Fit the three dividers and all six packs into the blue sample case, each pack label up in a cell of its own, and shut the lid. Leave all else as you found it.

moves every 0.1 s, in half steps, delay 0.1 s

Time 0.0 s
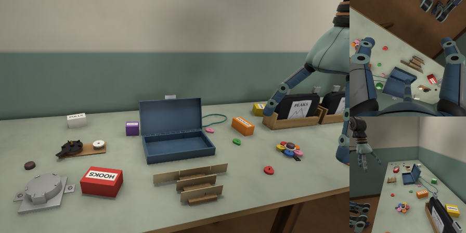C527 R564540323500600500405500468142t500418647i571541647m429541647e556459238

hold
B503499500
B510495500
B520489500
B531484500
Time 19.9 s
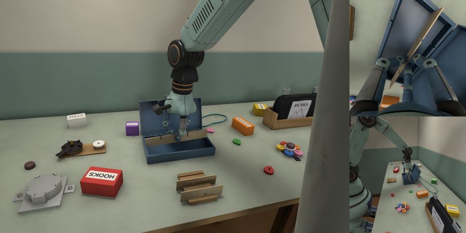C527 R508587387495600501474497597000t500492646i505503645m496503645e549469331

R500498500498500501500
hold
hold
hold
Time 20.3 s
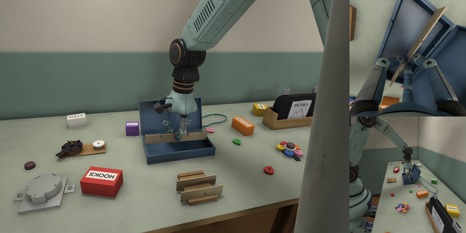C527 R508587387494600500474498597000t500492646i505503645m496503645e549469331

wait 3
R502500501
R502502501501500498500
R500504500501500496500
R498504499501500496500
R498504499501500496500
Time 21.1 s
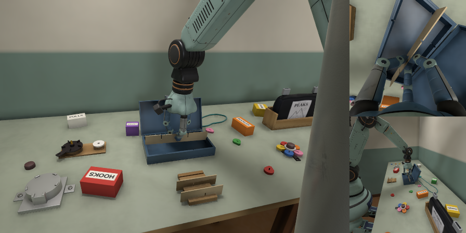C527 R508587387496600501474498597000t500492646i505503645m496503645e548469331

R498506499502500494500
R500506500
R500506500
R500504500
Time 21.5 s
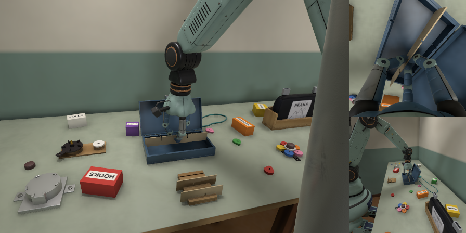C527 R508589387499600501474498597000t500492646i505503645m496503645e547470332

R500502500
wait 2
R500502500
R500506500
R500508500
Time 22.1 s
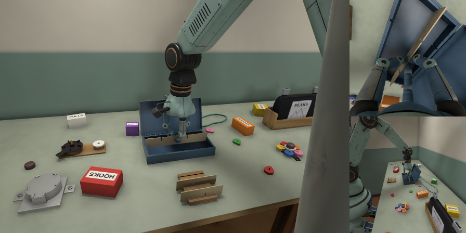C527 R508589387498600501474498597000t500492646i505503645m496503645e547470332

R500510500
R501510498
R501508498
R500506500
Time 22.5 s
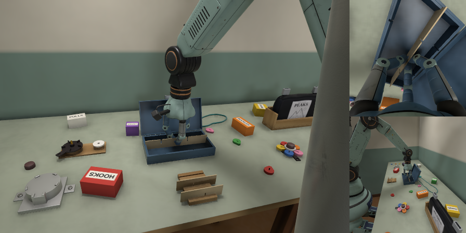C527 R508591387498600501474498597000t500492646i505503645m496503645e546471333

R500506500
R500504500
R500506500
R500508500
R500500500
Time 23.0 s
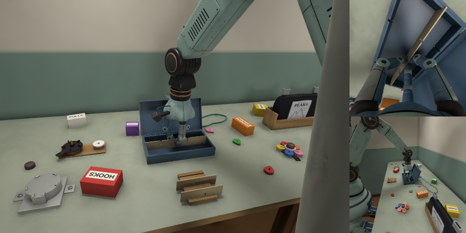C527 R508592387498600501474498597000t500492645i505503645m496503645e546471333

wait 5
Rt500521487i475485479m525485479
Rt500506497i492495495m508495495
Rt500499500i501501500m499501500
Rt500497500i503502500m497502500
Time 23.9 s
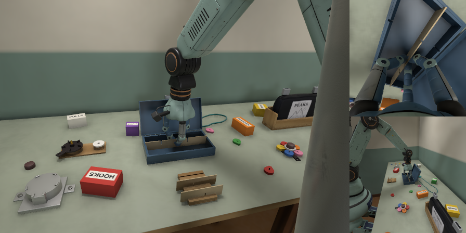C527 R508592387498600501474498597000t500491646i506504646m495504646e546471333

Rt500495500i505503500m495503500
Rt500492500i507503500m493503500
Ri507503500m493503500
Rt500497501i505502501m495502501
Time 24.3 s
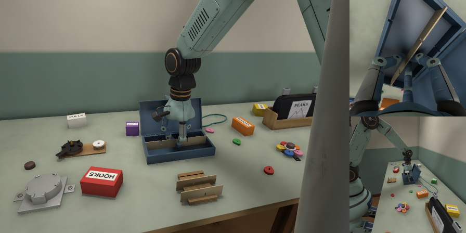C527 R508592387499600501474498597012t500484646i511507646m489507646e546471333

hold
Rt500501500
Rm499500500
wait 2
R501484498
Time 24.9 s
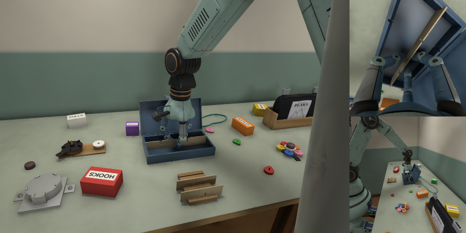C527 R508592387498600501474498597018t500483646i515509647m485509646e546471333

R501464498
R503444490
R504434476
R508452446
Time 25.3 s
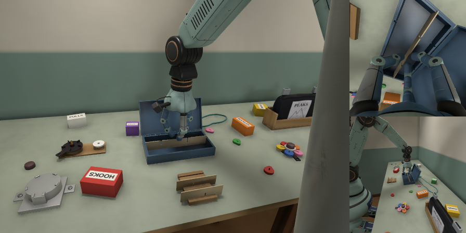C527 R508583385498600502474498597018t500483646i515509647m485509646e549468329

R511478418
R514492408
R514498407499498498500
R515500405
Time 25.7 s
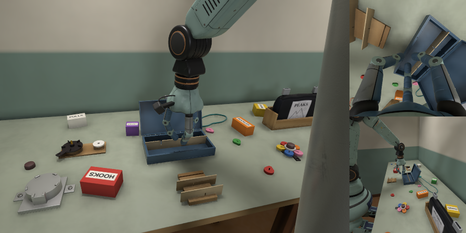C527 R511578365499600502474498596018t500483646i515509647m485509646e557460314

R514500407
R515498405
R514500408496500499500
R512510416
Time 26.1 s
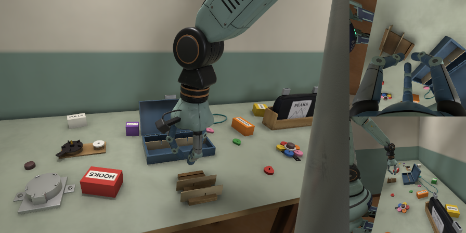C527 R514578347499600502474498596018t500483646i515509647m485509646e563457306

R510520430
R508528455
R506528477
R502518492
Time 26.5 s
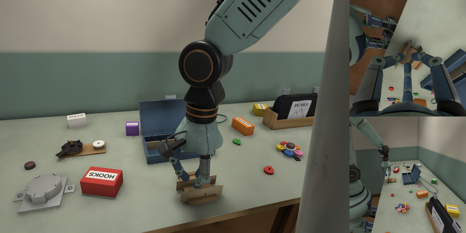C527 R517583334500600501474499596018t500483646i515509647m485509646e567456303

R501506498
hold
hold
R499506502
R499512502
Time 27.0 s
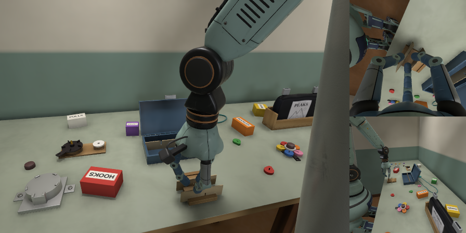C527 R517584334500600501474499596018t500483646i515509647m485509646e566456304

R499518502
R499520502
R499522502
R499522502
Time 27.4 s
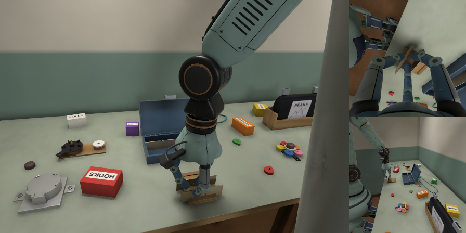C527 R517588334500600500474500596018t500483646i515509647m485509646e563457306

R498518499
R498512499498500501500
R500506500
hold
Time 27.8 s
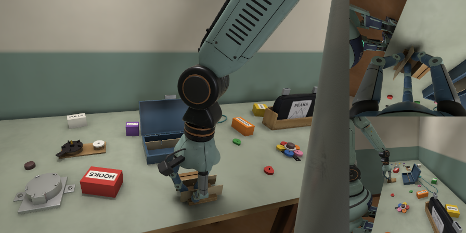C527 R516591334499600500474500596018t500483646i515509647m485509646e560458309

hold
hold
Rt500504500i495497500m504498500
hold
Rt500504500m504498500
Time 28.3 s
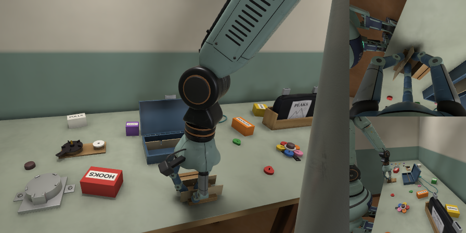C527 R516592334499600499474500596015t500485646i513508647m486508647e560458309

Rt500504500i495497499m504497500
Rt500504500i495497499m504497500
Rt500504500i495497500m504497500
Rt500499500i500499500m505497500
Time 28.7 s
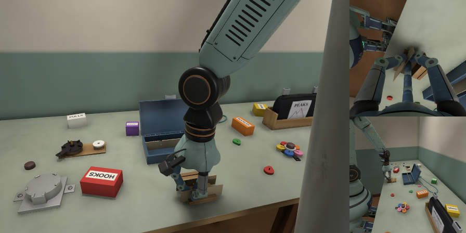C527 R516592334499600499474500596005t500489647i508505647m490506647e560458309

Rt500499500i501500500m505497500
Rt500507497i492495495m508495495
Rt500520489i477487483m521488483
Rt500529480i466481469m531482469
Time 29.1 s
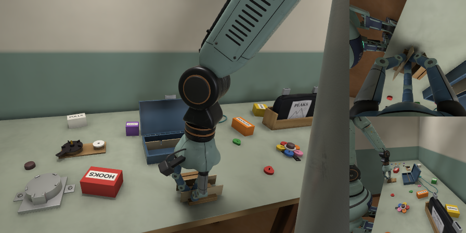C527 R516592334499600499474500596002t500488647i508504647m494504647e560458309

Rt500530478i465480465m533481465
Rt500529479i466480466m532481466
Rt500528480m532481467
hold
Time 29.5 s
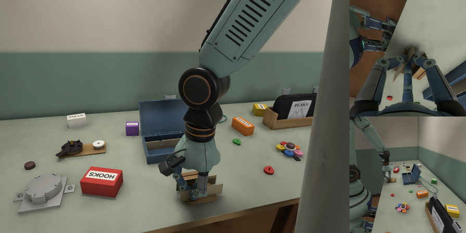C527 R516592334499600499474500596000t500492645i505503645m495503645e560458309

hold
R500496500
R500492500
R500486500
R500482500
R500478500
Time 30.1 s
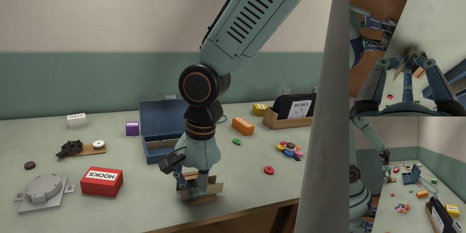C527 R516590334499600499474500596000t500492645i505503645m495503645e561458308

R500476500
R500474500
R500474500
R499478502
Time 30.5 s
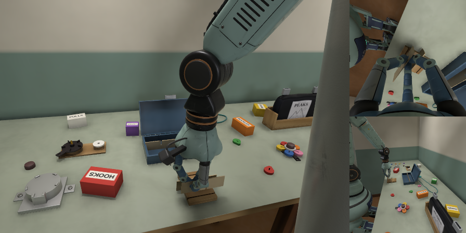C527 R517585334499600499474500596000t500492645i505503645m495503645e565456304

R500484500
hold
R500496500
hold
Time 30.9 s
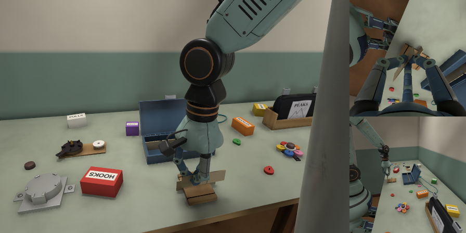C527 R516581334499600499474500596000t500492645i505503645m495503645e568456302

hold
R500502506501494498500
R501502513501486498500
R501500521500478500500
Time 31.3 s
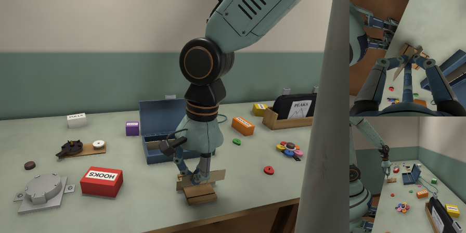C527 R517581335500600499472500596000t500492645i505503645m495503645e568456303

R501498529499470502500
R501498533502466501500
R501500533502466501500
R501500535500464500500
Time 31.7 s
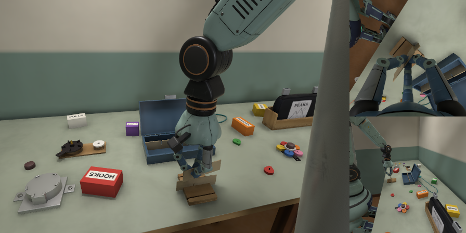C527 R517581340499600499452500588000t500492645i505503645m495503645e566456304

R501498535500464500500
R501498535502464501500
R501500535502464501500
R501500535500464500500
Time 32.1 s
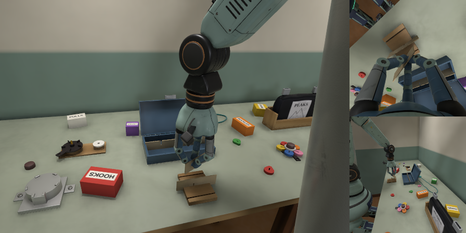C527 R517581348499600499431500572000t500492645i505503645m495503645e563457307

R503500534501464498500
R501500533502464501500
R501498535502464501500
R501498535500466500500
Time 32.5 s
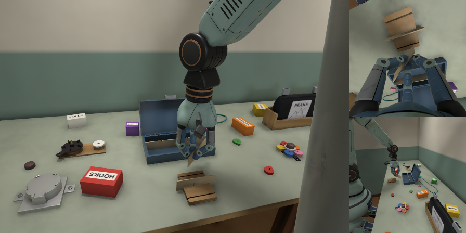C527 R517581356499600499414500550000t500492645i505503645m495503645e561458310

R501500535500464500500
R501500533502464501500
R501500535502464501500
R501498535502464501500
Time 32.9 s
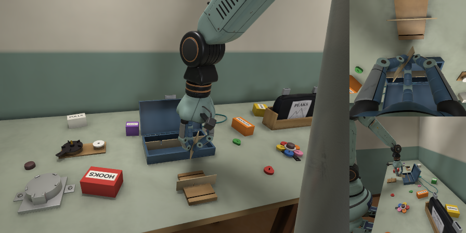C527 R517580364499600499402499522000t500492645i505503645m495503645e558460315

R501498535500464500500
R501500533501464498500
R501500533502464499500
R500502533502464501500
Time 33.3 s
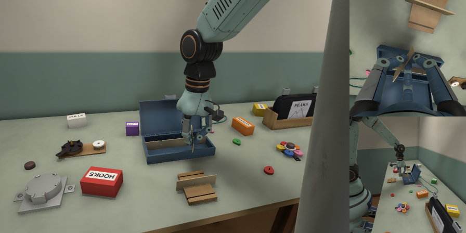C527 R518580371499600499400499498000t500492645i505503645m495503645e557461318

R500506533500466500500
R500512531500478500500
R499514527502488501500
R499512518
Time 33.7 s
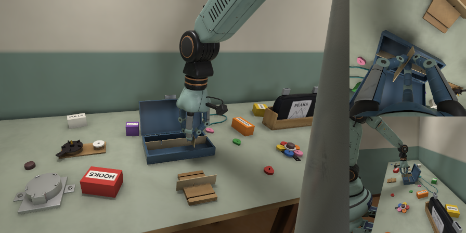C527 R518582378499600499403499475000t500492645i505503645m495503645e554463323

R501506513
R500502506
hold
hold
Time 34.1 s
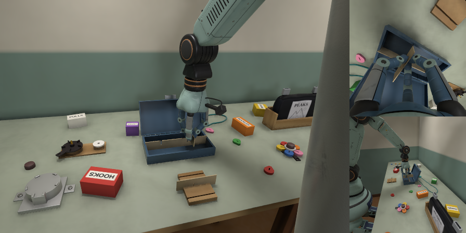C527 R518583381499600500404499473000t500492645i505503645m495503645e553465325

R500502500
R500506500498500499500
R501508498
R501508498
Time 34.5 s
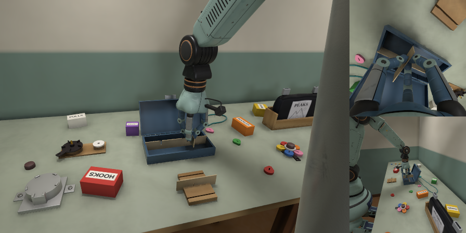C527 R518584381499600499404499473000t500492645i505503645m495503645e553465325

R500508500
R500506500
R500504500
R500504500
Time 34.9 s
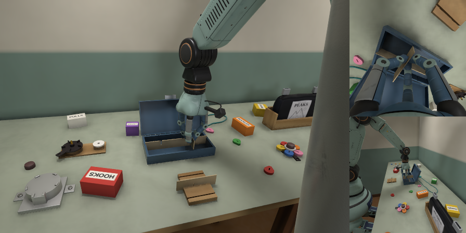C527 R518586381499600499404499473000t500492645i505503645m495503645e553465326

R500504500
R500504500498500499500
R500504500
R500506500
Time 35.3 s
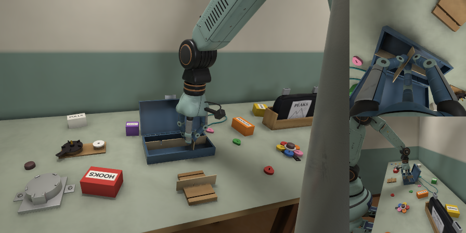C527 R518587381500600498404499473000t500492645i505503645m495503645e552466327

R500506500
hold
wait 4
R501502498
hold
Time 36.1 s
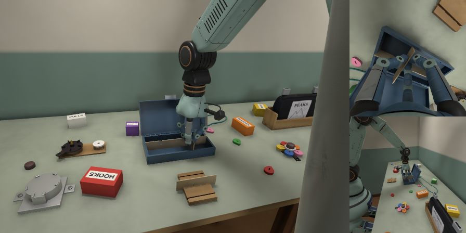C527 R518587381500600498404499473000t500492645i505503645m495503645e552466327

hold
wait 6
R501500498
hold
hold
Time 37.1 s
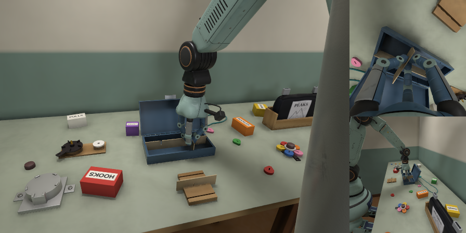C527 R518587380500600498404499473000t500492645i505503645m495503645e552466327

hold
hold
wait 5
R500504500
R500506500
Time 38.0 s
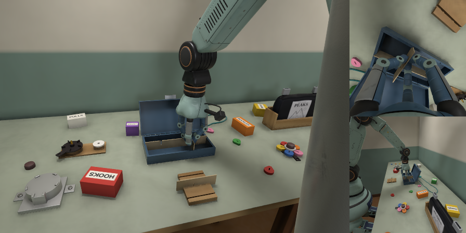C527 R518587380500600498404499473000t500492645i505503645m495503645e552466327

R500506500
R500506500
R500506500
R500508500
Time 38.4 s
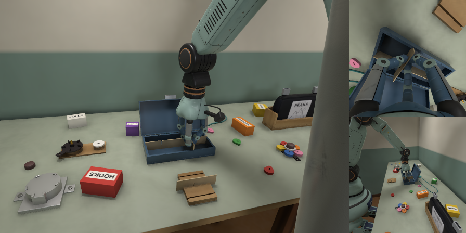C527 R518589380500600498404499473000t500492645i505503645m495503645e551467328

R500508500
R501508498
R501508498
R500508500
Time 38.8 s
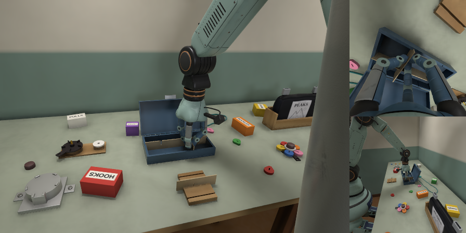C527 R518590380500600498404499473000t500492645i505503645m495503645e551467329

R500506500
R500504500
R500504500
R500506500
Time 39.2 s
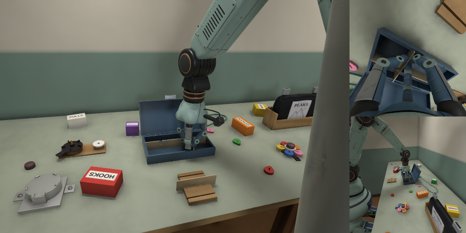C527 R518592381500600498404499473000t500492645i505503645m495503645e550468330

R500506500
R500500500
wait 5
Rt500527481i468481469m531482469
Rt500514493i483490488m517490488
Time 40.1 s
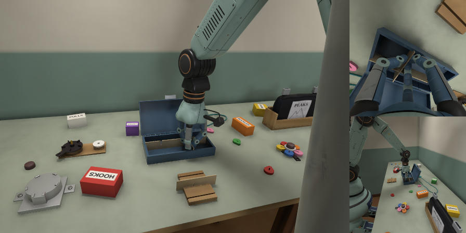C527 R518592381500600498404499473000t500492645i505503645m495503645e550468330

Rt500499500i500500501m500500501
Rt500498500i502501500m498501500
Rt500497499i503501499m497501499
Rt500498499i502501499
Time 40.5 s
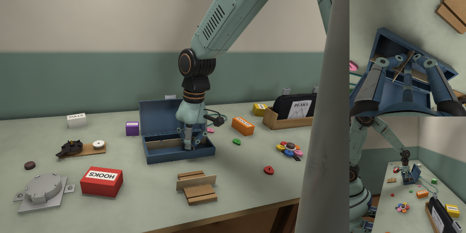C527 R518592380500600498404499473003t500489646i507505646m493505646e551468330

hold
hold
Rt500502500m498501501
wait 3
R500500500m497500501
R500496500i500499500
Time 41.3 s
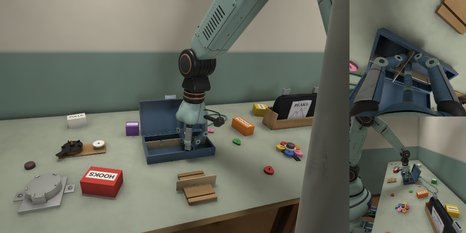C527 R518592380500600498404499473004t500489646i508506646m493505645e551468330

R500490500
R500482500
R500476500
R500484500m500499500
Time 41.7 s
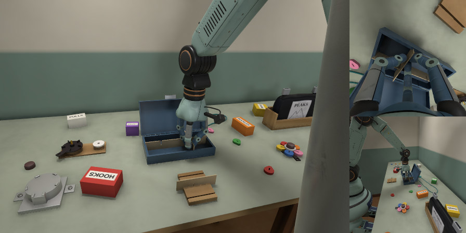C527 R518588380500600498404499473005t500489646i508505646m491505646e552466328

Rm501500500
R500500500
hold
hold
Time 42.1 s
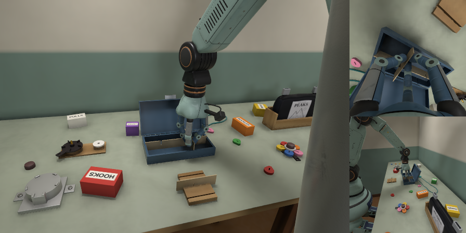C527 R518588380500600498404499473005t500489646i508505646m491506646e552466327

R500494500t500496500i506502500m495502500
R500488500t500494500i508503500m495503500
R500482500500498500500t500494501m494503501
R500476500500492500500i504502501
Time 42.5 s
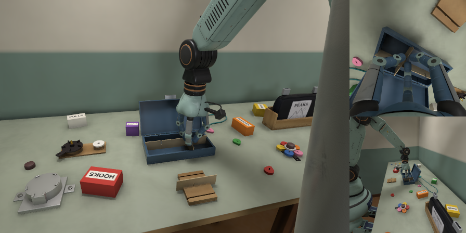C527 R518586380500600498404499473013t500485646i513507645m488507646e552466327

R502472494500480500500
R502474486500470500500m499500500
R504482478500464500500
R505492472500464500500
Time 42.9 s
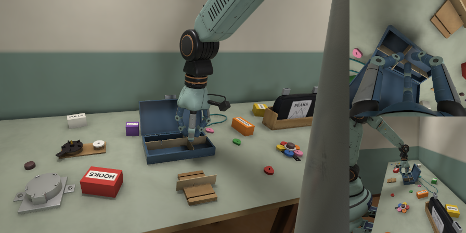C527 R518580378500600498410499457019t500482647i516508646m485509647e554464323

R506498470499464502500
R506500469499464502500
R506500469500464500500
R504498470502464501500
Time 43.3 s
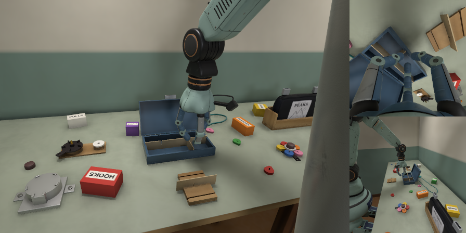C527 R519580372499600498425498434019t500482647i516508646m485508647e557461318

R504500470500464500500
R507500467500464500500
R507500467500464500500
R506500469500464500500
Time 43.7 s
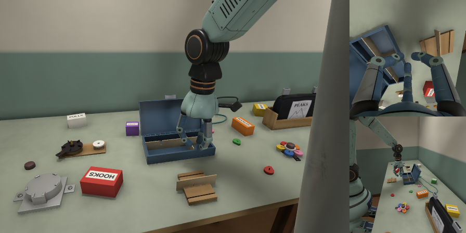C527 R521580365500600499446499416019t500482647i516508646m485508647e559459314

R506500470500464500500
R506500470500464500500
R506500469500464500500
R506498469500464500500
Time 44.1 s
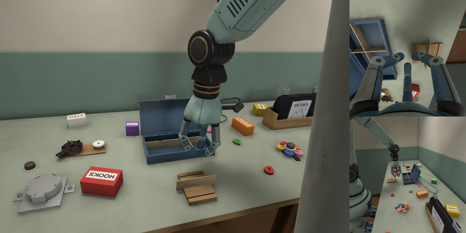C527 R522580358500600499471499404019t500482647i516508646m485508647e562458309

R506498469500464500500
R506500469500464500500
R506502470500464500500
R506502470500464500500
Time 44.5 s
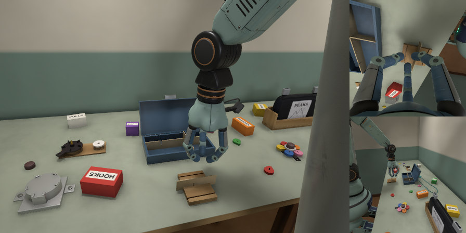C527 R524580351500600500498500400019t500482647i516508646m485508647e565457305

R506508470500464500500
R505516474500466500500
R505520483498478499500
R506522487498492499500
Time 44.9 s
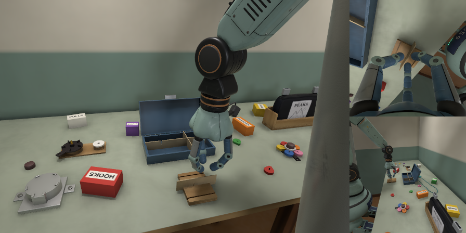C527 R525582346500600500524500403019t500482647i516508646m485508647e567456303

R502518492500498500500
R502512494
hold
hold
